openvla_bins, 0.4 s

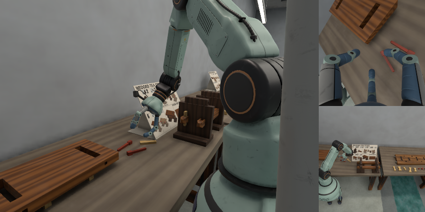R -89 92 739, -54 81 -21, 24 39 89, 65, tips 0 -40 146, 35 20 146, -35 20 147. Base. Camera 399, 4 -97 -25

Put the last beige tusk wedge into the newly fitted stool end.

135 147 122 150 56 102 110 128 128 129 129 128 129 127 128 128 128 128 128
